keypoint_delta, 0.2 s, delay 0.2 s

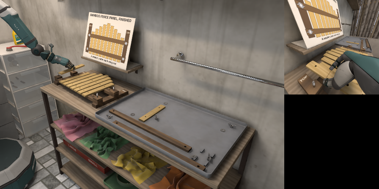R -485 546 1457, 33 77 55, 88 -3 -48, 20, tips 15 22 124, 15 70 125, 6 45 63. Base. Camera 650, 0 46 89, 100 0 0

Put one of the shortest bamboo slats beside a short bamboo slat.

R469519472542484498514482510t501515497i502485496m500500500 B500500500
